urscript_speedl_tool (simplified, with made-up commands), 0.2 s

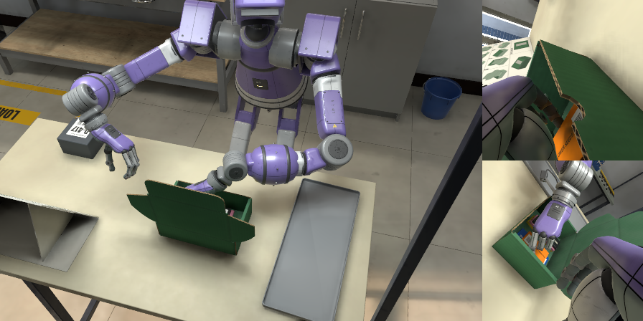R -357 926 812, -11 94 -34, 95 0 -30, 43, tips 15 18 124, 21 75 125, 4 76 125, -12 76 122. L -168 1085 756, -20 83 -52, 95 3 -31, 33, tips 13 -14 124, 16 -79 125, 6 -45 62, -10 -43 56. Base. Camera 1916, -1 74 67, 100 2 0

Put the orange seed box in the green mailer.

right: speedl(in_tool([0.000, 0.000, 0.000, 0.00, 0.00, 0.00]), a=5)
right: rq_move(141)
right: set_thumb([0.000, 0.000, 0.000])
right: set_index([0.000, 0.000, 0.000])
right: set_middle([0.000, 0.000, 0.000])
right: set_ring([0.000, 0.000, 0.000])
left: speedl(in_tool([0.012, 0.003, 0.019, 0.00, 0.00, 0.00]), a=5)
left: rq_move(207)
left: set_thumb([0.000, 0.000, 0.000])
left: set_index([0.000, 0.000, 0.000])
left: set_middle([0.000, 0.000, 0.000])
left: set_ring([0.000, 0.000, 0.000])
set_base([0.000, 0.000, 0.00])
